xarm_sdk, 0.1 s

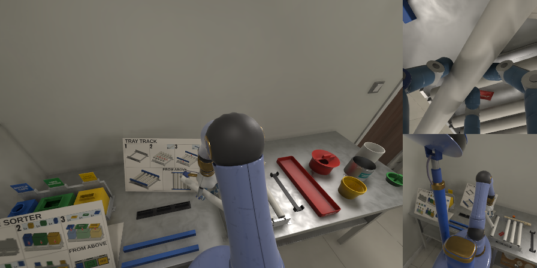R 440 8 157, 1 -1 -100, 62 -78 1, 32, tips 0 -29 146, 17 13 144, -17 14 144. Base. Camera 24 131 828, 77 -18 -61, -23 -97 0
arm.set_servo_cartesian([440.0, 7.6, 157.2, 179.4, 0.1, 38.6])
arm.set_gripper_position(192)
arm.move_thumb(0.0, -28.9, 146.3)
arm.move_index(17.2, 13.4, 144.1)
arm.move_middle(-16.7, 13.6, 143.8)
base.move(0.0, 0.0, 0.0)

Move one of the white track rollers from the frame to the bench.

arm.set_servo_cartesian([437.5, 58.7, 145.9, 180.1, 0.0, 51.1])
arm.set_gripper_position(102)
arm.move_thumb(0.0, -18.1, 142.4)
arm.move_index(13.0, 7.0, 141.2)
arm.move_middle(-12.9, 6.9, 141.0)
